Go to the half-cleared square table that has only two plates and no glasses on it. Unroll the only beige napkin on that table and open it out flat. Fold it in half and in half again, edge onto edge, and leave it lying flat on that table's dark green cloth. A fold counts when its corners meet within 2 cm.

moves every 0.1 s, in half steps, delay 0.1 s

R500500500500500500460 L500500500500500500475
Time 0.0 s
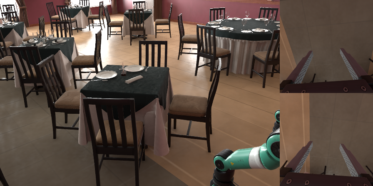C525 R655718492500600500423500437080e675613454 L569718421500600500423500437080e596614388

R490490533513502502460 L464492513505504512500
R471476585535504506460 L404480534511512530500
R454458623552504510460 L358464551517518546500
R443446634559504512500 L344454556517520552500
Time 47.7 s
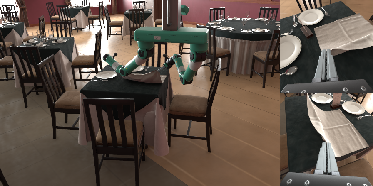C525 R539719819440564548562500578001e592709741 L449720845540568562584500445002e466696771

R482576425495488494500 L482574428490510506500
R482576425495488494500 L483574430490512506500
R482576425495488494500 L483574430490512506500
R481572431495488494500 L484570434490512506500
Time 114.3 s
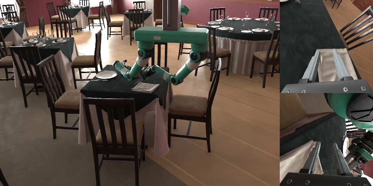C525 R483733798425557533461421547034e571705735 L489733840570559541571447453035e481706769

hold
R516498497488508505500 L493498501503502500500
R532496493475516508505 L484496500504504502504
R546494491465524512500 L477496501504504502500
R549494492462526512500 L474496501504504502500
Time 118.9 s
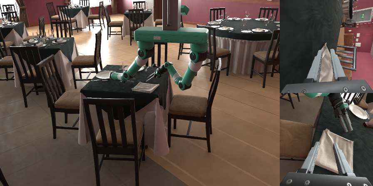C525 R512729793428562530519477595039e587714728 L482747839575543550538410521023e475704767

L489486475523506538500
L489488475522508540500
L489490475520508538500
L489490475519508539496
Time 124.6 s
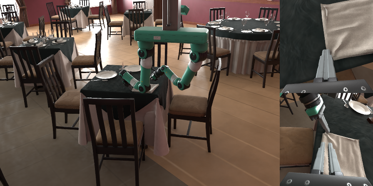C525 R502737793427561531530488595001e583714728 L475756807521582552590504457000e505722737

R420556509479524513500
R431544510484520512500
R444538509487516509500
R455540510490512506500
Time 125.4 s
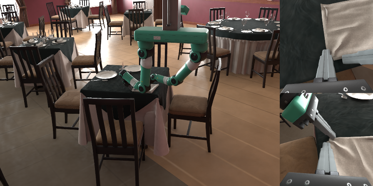C525 R482753796426558534547508588000e571706733 L475756807521582552590504457000e505722737

hold
hold
hold
hold
hold
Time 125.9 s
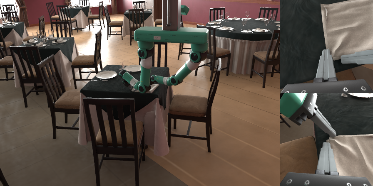C525 R482755796426558534547508588000e570705734 L475756807521582552590504457000e505722737

R499502499
R499504499
hold
hold
R501502499
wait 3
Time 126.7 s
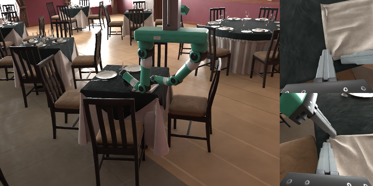C525 R482756796426558534547508588000e570705734 L475756807521582552590504457000e505722737

R500504500
L500504494
L500504492
L498504489
L499504487
L499502487
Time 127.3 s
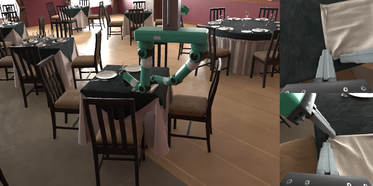C525 R482756797426557534547508588000e570705734 L475757806521582553590504457000e506722737

L499502487
hold
L500504494
hold
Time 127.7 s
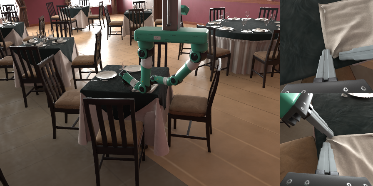C525 R482756797426557534547508588000e570705734 L475757804521582553590504457000e506722736

hold
R503484497 L500484497
R506464498499500499514 L499466499499498499500
R517446495499500499510 L490452504497496497500
R531440496497498497519 L478452509497494497500
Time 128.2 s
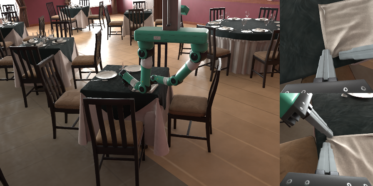C525 R482754796426558534547508588000e571706733 L475755804521583552590504457000e506722736

R547444493499498496500 L474460513498494494500
R557448492499496496513 L474468510498494494500
R563452490500494494500 L481478509
R564452491505492493506 L487486506499496499500
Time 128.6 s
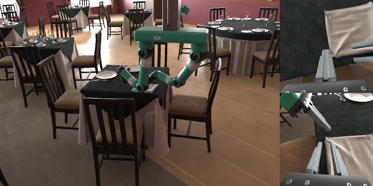C525 R489745795427560533546508588026e576710730 L471747805522583552592501460000e500721741

R564454491510486491500 L494492505
R566456493518482490505 L497494505
R563458492523476487500
R563460495529472485503 L498496504
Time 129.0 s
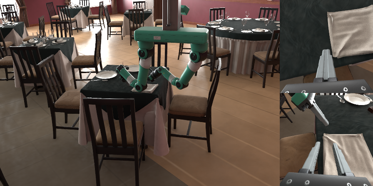C525 R499737793428561531541502591037e581713728 L470745806522583552592500462000e498720742

R561466494531470483500
R556470493532470485500
R539480495522478489500
R520490498
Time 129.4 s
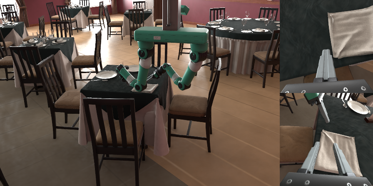C525 R510731792428562531526483595040e586714728 L469745807522583552592500462000e497720743

hold
hold
hold
L500500500
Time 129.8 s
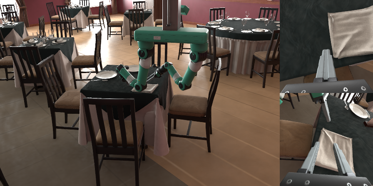C525 R512729792428563530520478595040e587715728 L469745807521583552592500462000e497720743

R506496495501500501505 L498490515503504495516
R515488487 L493474544508512485500
R527482479501500501510 L487460570511520477531
R531478475501500501500 L485452583513524472500
R533478474501498501505 L484452584512526468533
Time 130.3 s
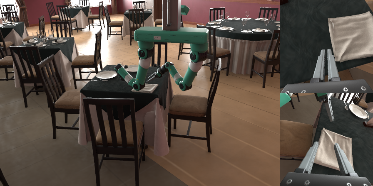C525 R514728790428562530520477595050e588715726 L469742812530580553590495457013e492718747

R531478472501498501500 L485452583509526468500
R530478473501500501505 L484452581506526468518
R528478475501500501500 L484452581503524468500
R525482480 L488460564502520472500
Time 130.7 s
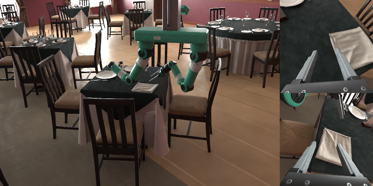C525 R520724786427561531520476595060e591717723 L466734826551569551580482443059e477709759

L493474541
hold
hold
hold
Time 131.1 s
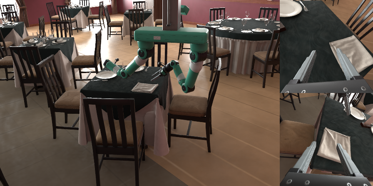C525 R523722783427561531520476595060e592718721 L465729835564562546572473436060e469700768

R500500500
hold
hold
hold
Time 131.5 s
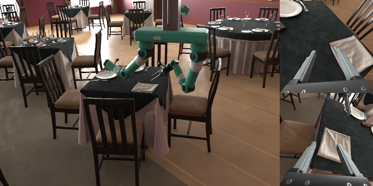C525 R523722783427561531520476595060e592718722 L465729835564562546572473436060e469700768

hold
hold
hold
hold
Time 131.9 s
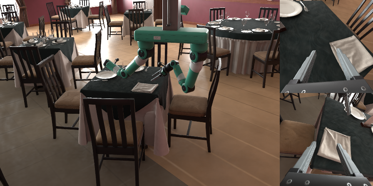C525 R523722783427561531520476595060e592718721 L465729835564562546572473436060e469700768

done
